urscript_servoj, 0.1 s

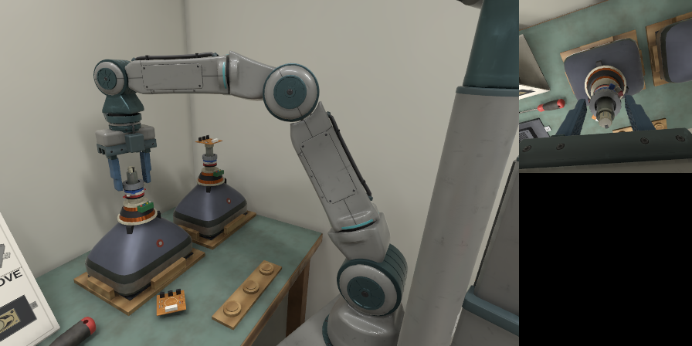R joints -16 24 24 70 -10 87 -149, 516 279 999, 0 0 -100, 12 -99 0, 56. Torso joints 319. Camera -140 489 1247, 69 -64 -33, -67 -74 2
servoj([-0.2788, 0.4234, 0.4148, 1.2270, -0.1683, 1.5265, -2.5970])
rq_move(125)
set_torso([0.319])

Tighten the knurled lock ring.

servoj([-0.2776, 0.4219, 0.4172, 1.2289, -0.1678, 1.5244, -2.6084])
